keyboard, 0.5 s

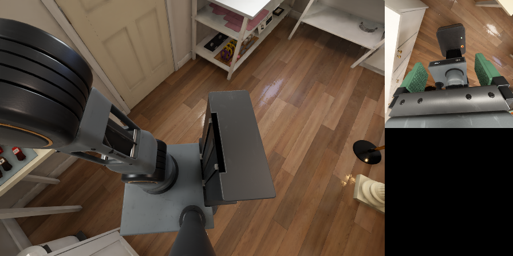R -503 300 94, 0 100 0, -7 0 100, 94. Base. Head -94 65. Camera 757, 0 91 42, 100 0 0

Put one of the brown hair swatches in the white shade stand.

B 72 0 -0.4
